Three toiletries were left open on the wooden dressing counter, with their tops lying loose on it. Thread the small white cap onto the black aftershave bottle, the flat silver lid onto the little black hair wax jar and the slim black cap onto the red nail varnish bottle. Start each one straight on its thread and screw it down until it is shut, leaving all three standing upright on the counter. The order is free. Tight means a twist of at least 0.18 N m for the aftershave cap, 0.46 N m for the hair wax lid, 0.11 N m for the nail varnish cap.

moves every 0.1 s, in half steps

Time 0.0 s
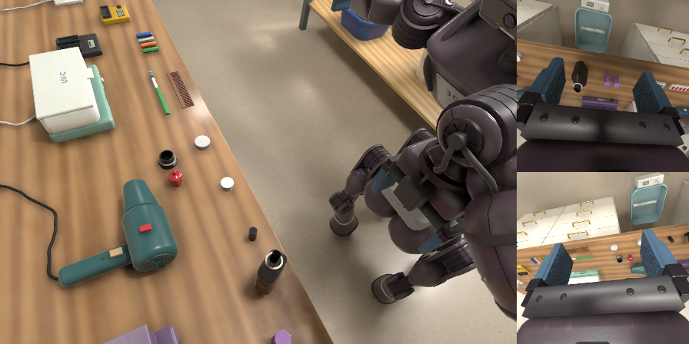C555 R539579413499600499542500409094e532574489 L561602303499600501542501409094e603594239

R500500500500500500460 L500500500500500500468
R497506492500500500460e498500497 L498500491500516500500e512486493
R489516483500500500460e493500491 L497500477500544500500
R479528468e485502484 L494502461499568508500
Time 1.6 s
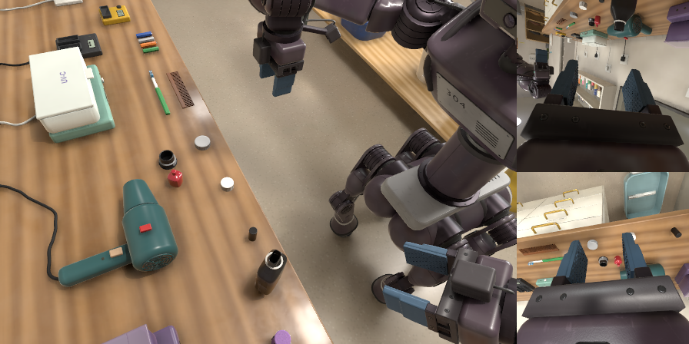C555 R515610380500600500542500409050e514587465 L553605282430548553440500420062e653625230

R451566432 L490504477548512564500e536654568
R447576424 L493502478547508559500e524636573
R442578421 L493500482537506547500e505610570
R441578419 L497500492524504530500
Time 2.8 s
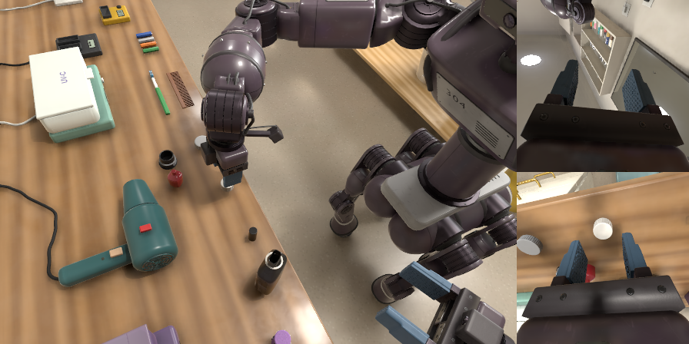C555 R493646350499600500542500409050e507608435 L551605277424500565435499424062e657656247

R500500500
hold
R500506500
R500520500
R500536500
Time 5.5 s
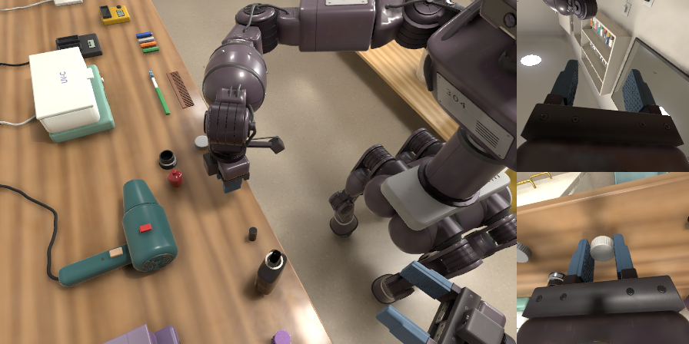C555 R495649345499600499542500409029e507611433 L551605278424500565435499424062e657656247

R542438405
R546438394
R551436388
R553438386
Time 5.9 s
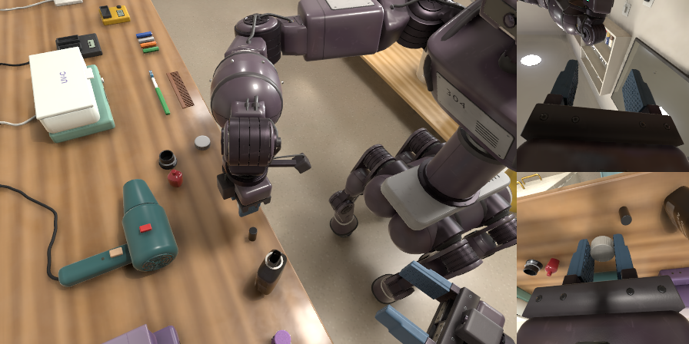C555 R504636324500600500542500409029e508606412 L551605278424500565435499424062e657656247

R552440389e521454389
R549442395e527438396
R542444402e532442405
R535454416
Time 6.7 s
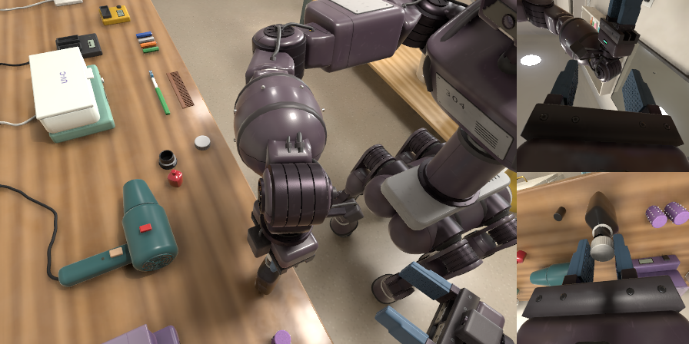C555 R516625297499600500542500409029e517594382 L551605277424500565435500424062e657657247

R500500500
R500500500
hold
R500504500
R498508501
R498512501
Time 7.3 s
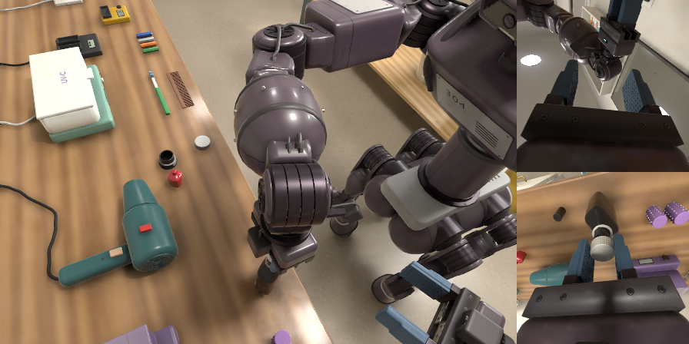C555 R516626297499600500542500409029e517594382 L551605278424500565435499424062e657656247

R498512501
R500512500
R500514500
R502518499
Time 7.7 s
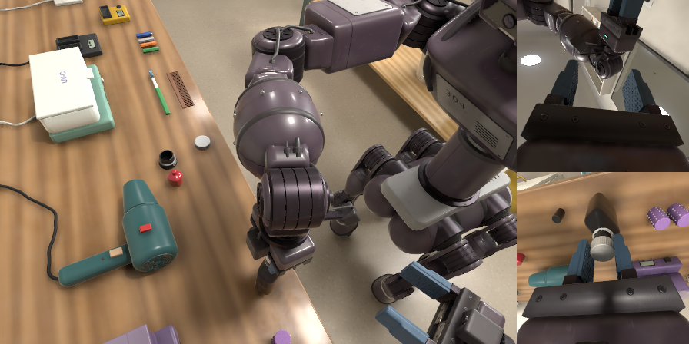C555 R516628297499600499542500409029e516596383 L551605278424500565435499424062e657656247

R500518500
R500514500
hold
hold
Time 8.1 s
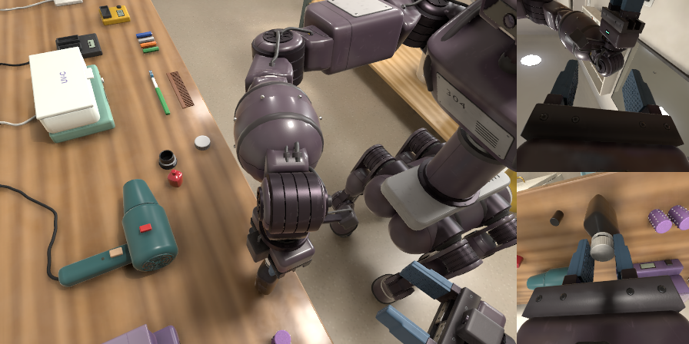C555 R516630297499600499542500409029e517597383 L551605278424500565435499424062e657656247

hold
hold
R498508501500546500500
R498510501500594500500
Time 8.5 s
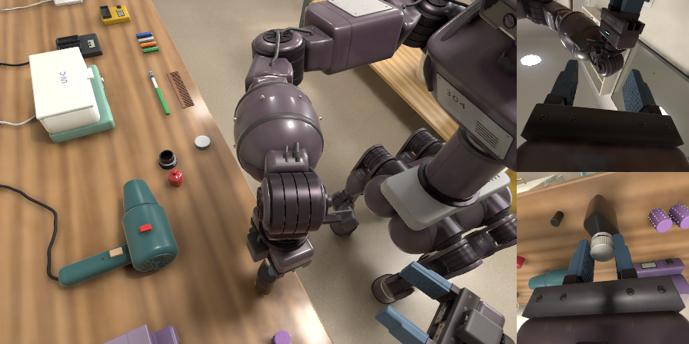C555 R516630297499600499534500406029e516597383 L551605278424500565435500424062e657657247

R498512501500620500500
R498510501500610500500
R498492501500560500500
R498470501500500500500 L494502499
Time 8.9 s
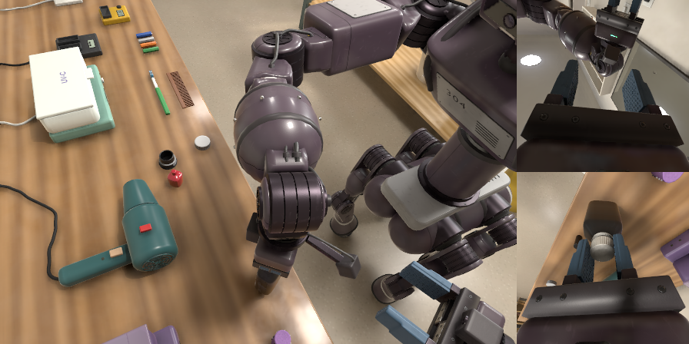C555 R516630297499600500467500406029e516598383 L551605278424500565435500424062e657657247

R500434500500452500500 L477506503500506500500
R503408500498424501500e505434496 L455514508500514500500
R503408500500410500500e508426497 L428530512500524500500
R500420500500404500500e508432497 L407542515500528500500
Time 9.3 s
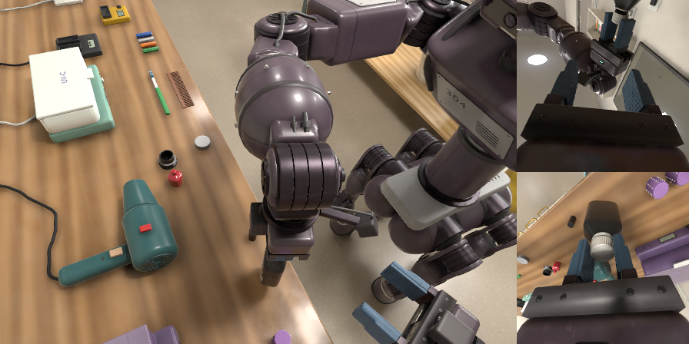C555 R516615297499600499512499401029e517587382 L543608279430500571429499430062e647657248

R499426498502404499500e509432495 L401540523500528500500
R500430500500410500500e509442495 L408532532500524500500
R503442500500428500500e509460495 L432518536500514500500
R503462500500448500500e508470497 L456510535
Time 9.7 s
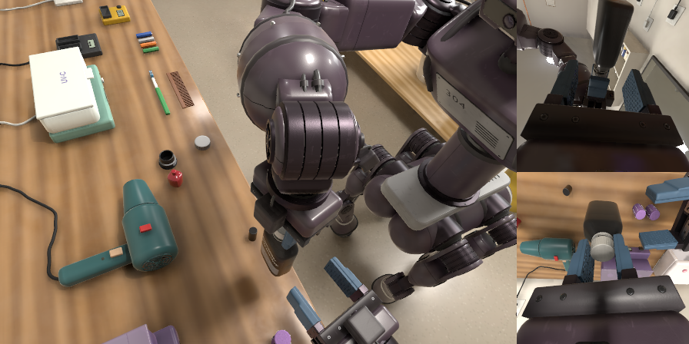C555 R516601297500600499567499426029e519576381 L525615285443499582418499443062e627658253

R502484499500472500500e505480496 L479504519
R500492497 L492502506
L500500500500500500500
R500500500
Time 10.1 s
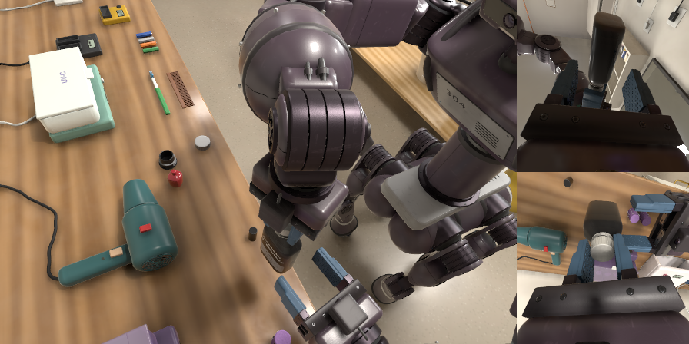C555 R516599297500600499576499435029e519573381 L522615288443499582418499443062e624658254

hold
L496500508
L486498521
L475498536
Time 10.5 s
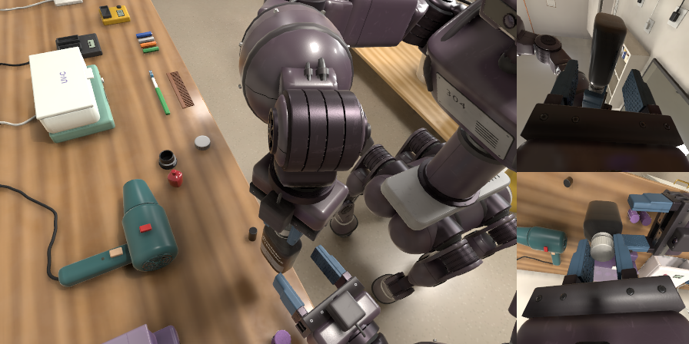C555 R516599297500600499576499434029e519573381 L521615289443499582418499443062e623658255

L468500543
L469502545
L473502537
L482500525500500500460
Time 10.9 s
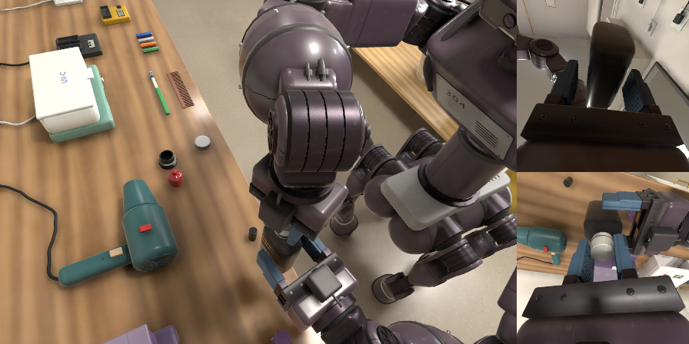C555 R516599297500600499575499434029e519573381 L515615298443499582418499443062e617658258

L492500512500500500460
L497500502500500500460
hold
L500500500500500500460
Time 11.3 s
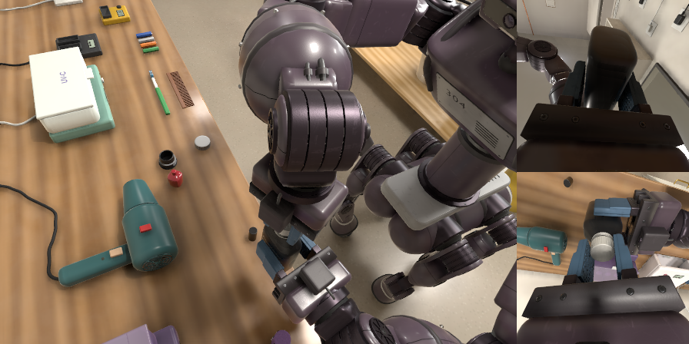C555 R516599297500600499575499434029e519573381 L514615299443499582418499443039e616658259

L500500500500500500462
hold
hold
R500500500500522500500
R500500500500564500500
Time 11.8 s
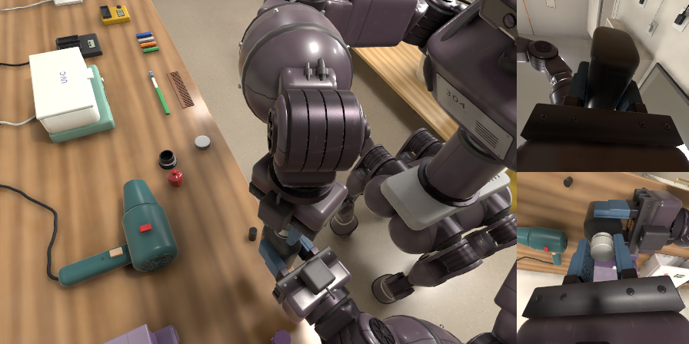C555 R516599297500600499572500431029e519573381 L514615299443499582418499443037e616658259

R500500500500598500500
R500500500500610500500 L500500500
R500500500500610500500
R500500500500610500500
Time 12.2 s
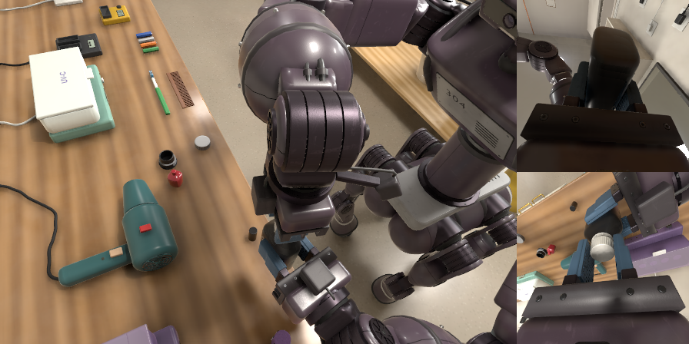C555 R516599297499600499509499400029e519573381 L514615299443499582418499443037e616659259

R500500500500612500500
R500500500501612502500
R500500500501610502500
R500500500500610500500
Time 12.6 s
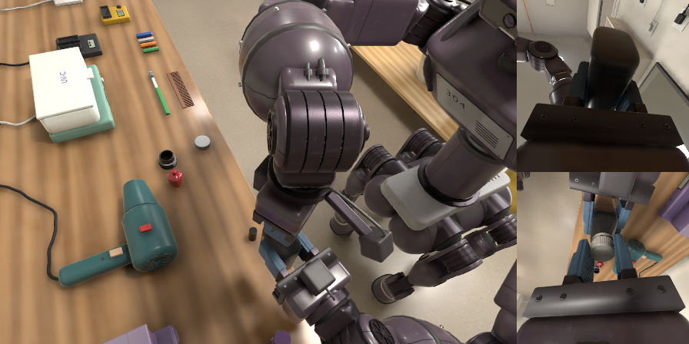C555 R516599297499600500437500422029e520572382 L514615299443498582418500443037e616659259

R500500500500612500500
R500500500500612500500e503486500
R499500498501612502500
R500498500501610502500
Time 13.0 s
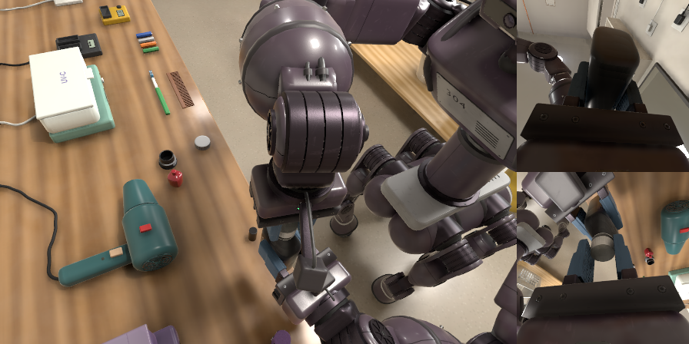C555 R516599297500600500401500488029e520570382 L514615299443499582418500443037e616658259

R499500498500612500500
R497500500500612500500 L501502502497500500500
R499498498500612500500 L501500502
R500498500501610502500
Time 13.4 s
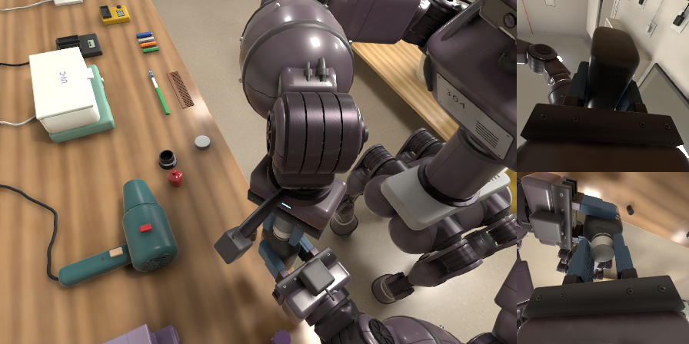C555 R516599297501600501421500561029e520568382 L514615299443499582418501443037e616658259

R499498498501610502500
R499500498500612500500
R499498498500610500500
R500498500500606500500
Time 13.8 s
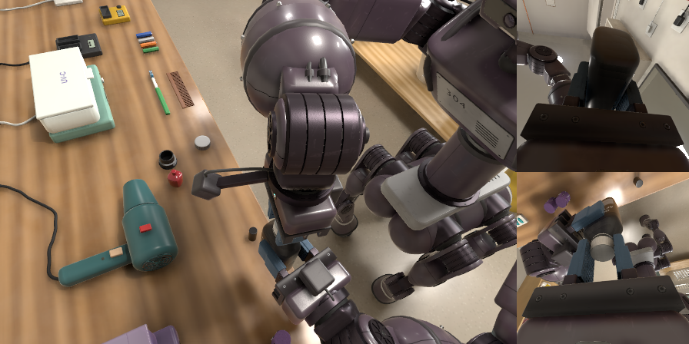C555 R516599297501600500485500599029e521567382 L514615299443499582418501443037e616658259

R499498498500598500500
R497500500500592500500e504484502
R499500498500570500500
R502498499500540500500
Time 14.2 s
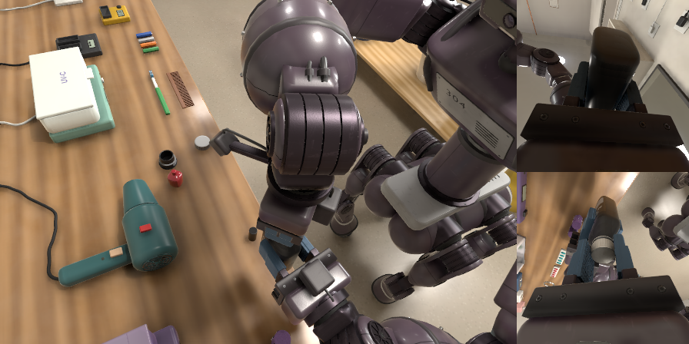C555 R516600297501600500543499590030e521564383 L514615299445500583417500445037e616658259

hold
hold
hold
L498500501500496500525
hold
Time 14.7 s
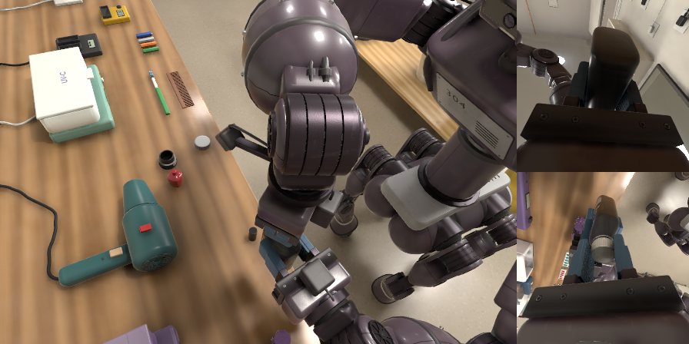C555 R516599297501600501547499588029e521564382 L514615299445499583417500445037e616658259

hold
hold
hold
hold
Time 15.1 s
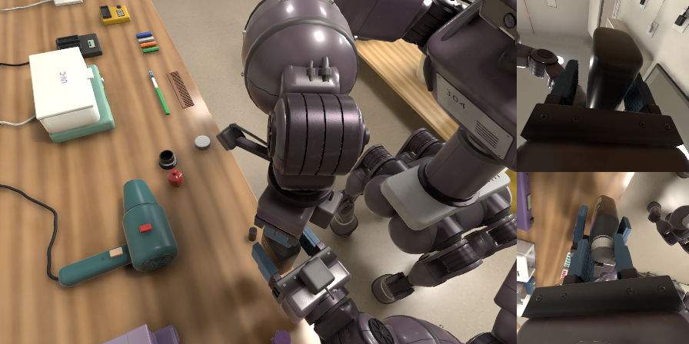C555 R516599296501600500549499587029e521564382 L514615299444499583417500444062e616658259

L508500488
L522500470
R500510500 L540498448500498500500
R503530500 L557498434500496500500
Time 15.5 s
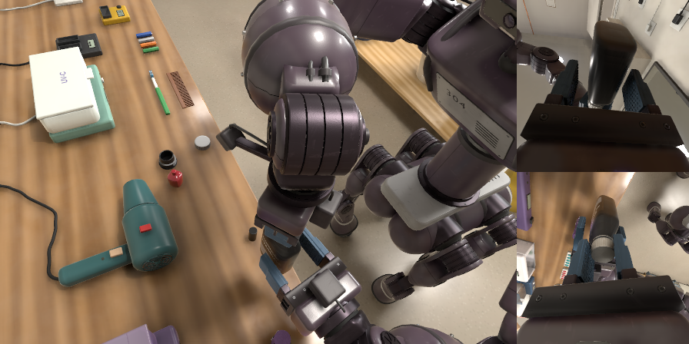C555 R516600296501600500548500587029e521564382 L518615294443499582418500443062e620658257

R501558502 L579496429500490500500
R500582500 L601492435500482500500e616504466
R500592500 L612488452500476500500e631504472
R503586500 L609488470500474500500
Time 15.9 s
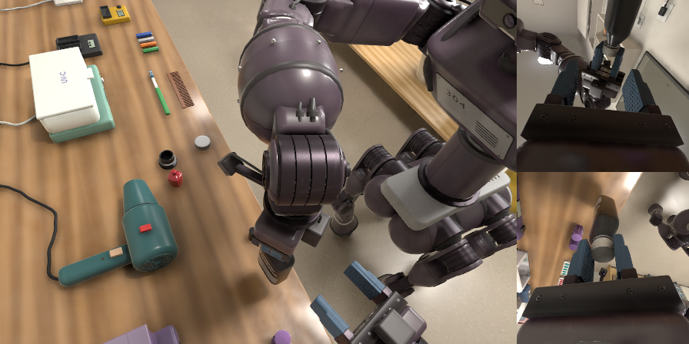C555 R516615296501600500549499587029e519572383 L537614281434500575425500434062e641659251

R501572502 L589490483500476500500
R498556501 L567494490500480500500
R499540498 L541496493500488500500
R500534500
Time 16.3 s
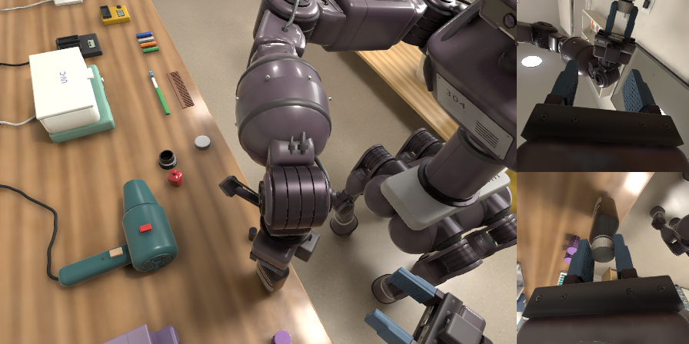C555 R516627297501600500548499587029e517578383 L551612278424500565435500424062e659660250

R500526500500500500516 L504498499
R498516501 L500502500501500502500
L500500500
R500500500
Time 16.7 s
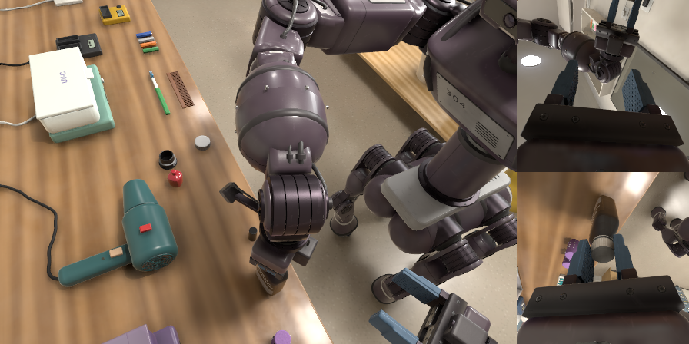C555 R516631297501600500548499588032e517580383 L552612278424499565435500424062e660660250

hold
hold
hold
R500500500
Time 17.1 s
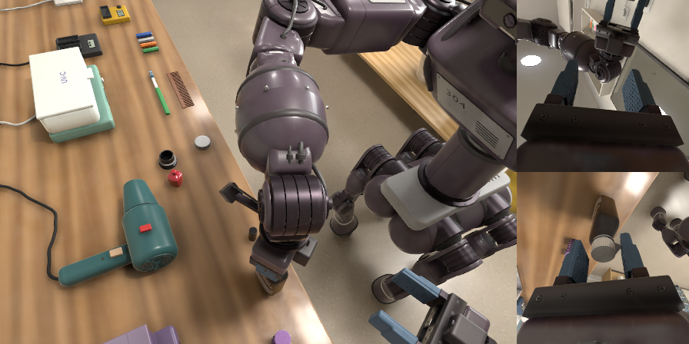C555 R516631297501600500548499587045e517580383 L552612278424499565435500424062e660660250

hold
hold
R498474501500482500500
R497450505500460500493
R492442519498428501500
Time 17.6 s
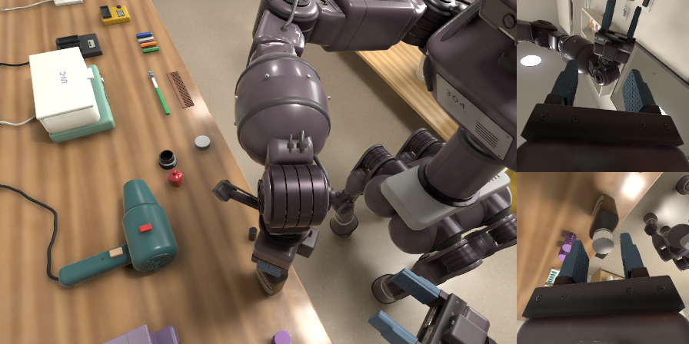C555 R516624297501600500532500595045e517578384 L552612278424499565435500424062e660660250

R487460536500400500500
R480492549500386500500
R476520557500382500500
R475540566500380500500
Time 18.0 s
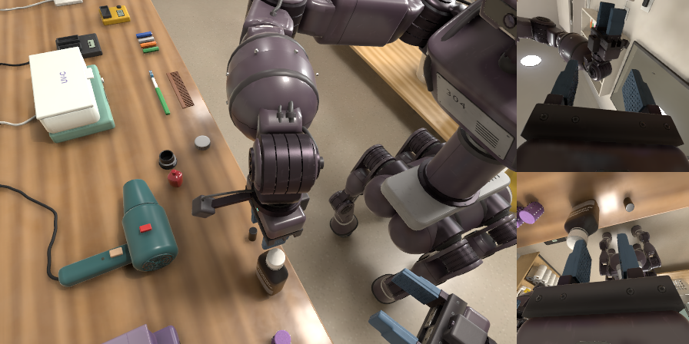C555 R512624308500600500455500589038e513578393 L552612278424499565435500424062e660660250

R475546566502382499500
R479562557502390499500e480532555
R485574542500404500500e484536541
R492572525500432500500e490534523
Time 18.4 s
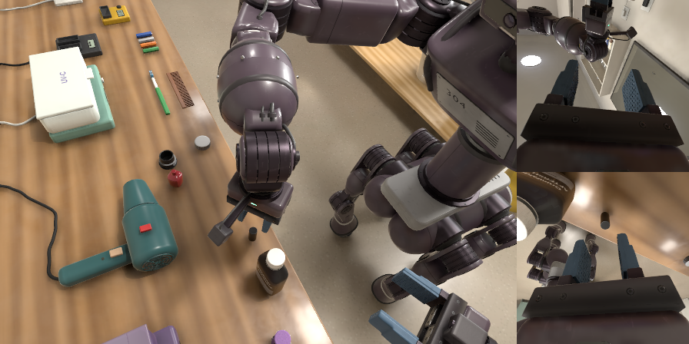C555 R508637318500600501407500537038e509585404 L552612278424499565435500424062e660660250

R497556510500460500500
R502530499500482500500
hold
R500502500
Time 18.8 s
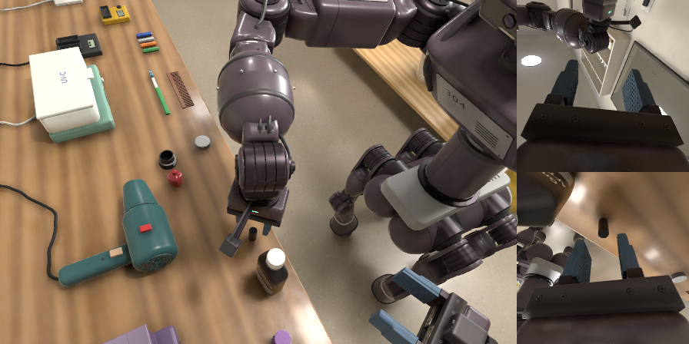C555 R508642319500600501403500525038e508588405 L552612278424499565435500424062e660660250

hold
hold
R500514500
R499532498
